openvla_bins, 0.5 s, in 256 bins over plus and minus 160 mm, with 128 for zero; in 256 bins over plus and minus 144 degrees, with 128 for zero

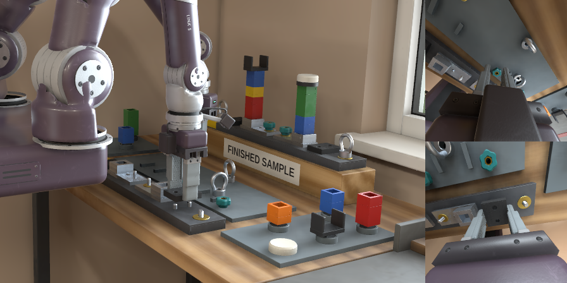R -58 93 1361, -4 97 22, 55 20 -81, 47. L -46 14 1552, -4 98 22, 93 11 -34, 28. Base. Camera 448, 4 -97 -22

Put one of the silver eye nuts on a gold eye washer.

128 128 128 128 128 128 101 178 127 148 129 93 120 75 128 128 128
